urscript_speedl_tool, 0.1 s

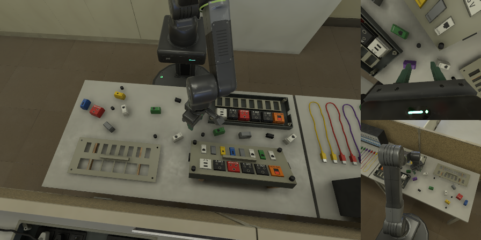R 48 625 278, 0 100 0, -64 0 -77, 51. Base. Camera 1430, -2 91 42, 100 2 0

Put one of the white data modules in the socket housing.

speedl(in_tool([-0.050, 0.217, 0.006, 0.02, 0.01, 0.95]), a=5)
rq_move(137)
set_base([0.000, 0.000, 0.00])
